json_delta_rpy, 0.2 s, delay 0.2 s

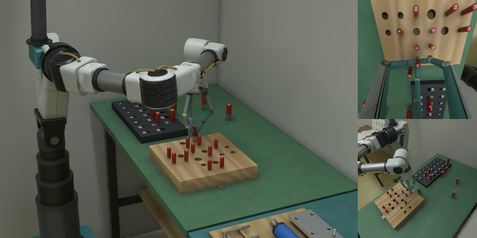R 459 -285 954, -2 0 -100, -84 54 2, 9, tips 0 -10 198, 10 6 199, -10 6 199. Base. Camera -356 -1986 1819, 37 84 -40, 91 -41 0

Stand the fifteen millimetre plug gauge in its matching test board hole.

{"arm": {"position": {"x": 0.6, "y": -0.1, "z": -4.8}, "grip": 0.00}}
